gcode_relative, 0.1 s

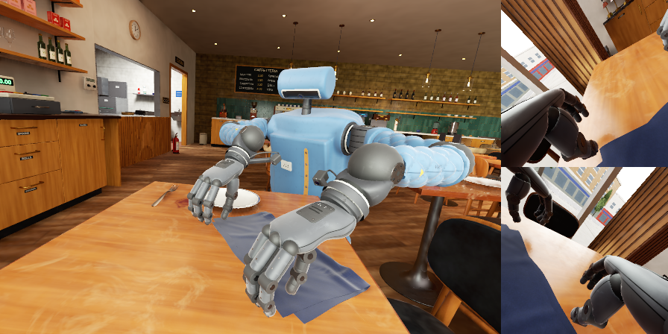R 709 180 53, 20 5 -98, 96 21 20, 45, tips 17 16 124, 26 78 125, 6 78 125, -15 78 121. L 767 420 53, 20 -6 -98, -95 22 -21, 45, tips 17 -16 124, 26 -78 125, 6 -78 124, -15 -78 121. Camera 991 597 279, -66 -72 -21, -75 66 7

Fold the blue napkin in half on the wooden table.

T1 G91 G1 X1.8 Y1.1 Z-4.7 A0.0 B0.0 C0.0 S45.2
T2 G91 G1 X1.8 Y-0.1 Z-5.0 A0.0 B0.0 C0.0 S45.5
